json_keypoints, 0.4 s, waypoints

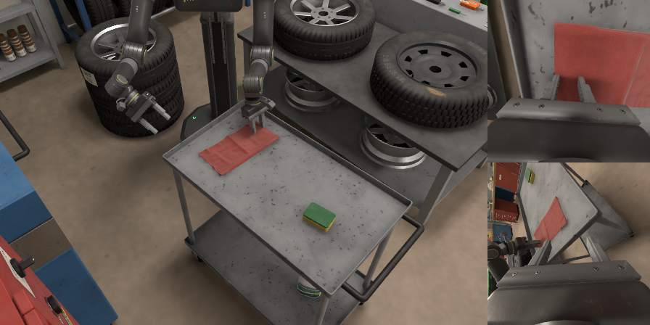R 641 -138 902, 30 73 -62, 26 -68 -68, 70. L 542 225 800, 10 10 -99, 71 -70 0, 36. Camera 1772 279 2001, -65 -6 -76, -6 100 -3
{"right": {"points": [605.2, -226.0, 975.8, 629.0, -107.7, 932.5, 652.3, -169.2, 870.9]}, "left": {"points": [530.3, 213.1, 919.2, 562.1, 205.6, 800.4, 522.4, 244.9, 800.4]}}

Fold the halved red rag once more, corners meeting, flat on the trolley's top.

{"right": {"points": [607.3, -226.0, 975.9, 631.1, -107.8, 932.5, 654.1, -169.3, 870.9]}, "left": {"points": [530.0, 212.5, 917.1, 558.5, 208.8, 798.3, 526.2, 241.3, 798.4]}}
